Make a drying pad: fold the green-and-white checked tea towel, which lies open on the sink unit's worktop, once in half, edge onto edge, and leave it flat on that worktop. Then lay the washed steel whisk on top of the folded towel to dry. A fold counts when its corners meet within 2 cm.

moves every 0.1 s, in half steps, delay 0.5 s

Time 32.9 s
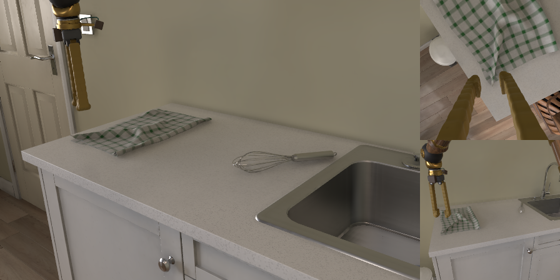C520 R403586583500600501549500413051

R534468526501478499500
R523476517500480500500
R511488509500488500500
hold
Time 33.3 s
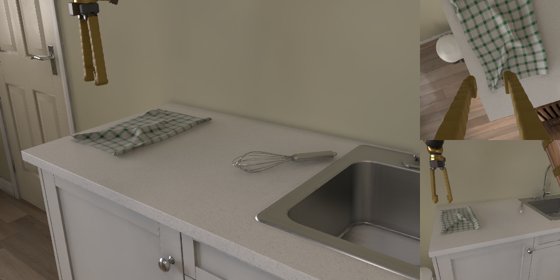C520 R415571592499600500564500423061

hold
hold
R486514488500510500460
R471528477500522500460
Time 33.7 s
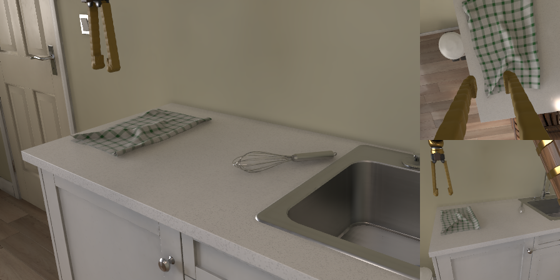C520 R420566596499600500574500432061

R456538469500528500460
R448546463500528500500
R444554459500526500500
R443558457500526500460
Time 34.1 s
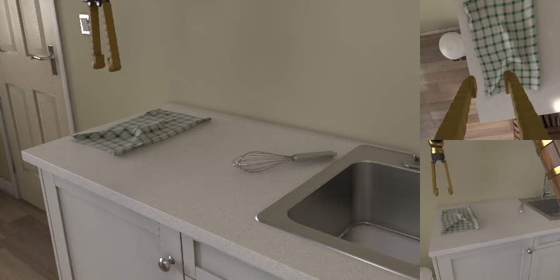C520 R419567595499600500572500430061

R444562462500528500460
R449568465499528501460
R460574471500526503467
R470580479501526501500
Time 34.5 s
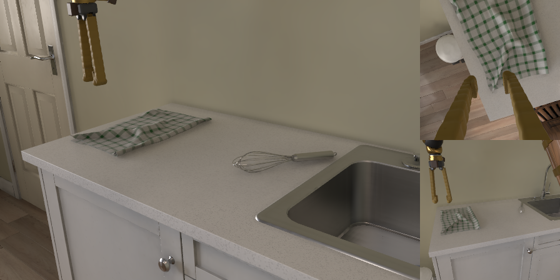C520 R408578587500600500556500417050

R482582486500528500500
R492578494499526501500
R496566498500516503500
R499552499
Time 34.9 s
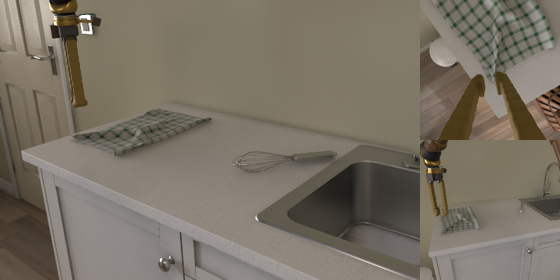C520 R397593579500600500537500407017

R500532500
R500518500
R499510499
hold
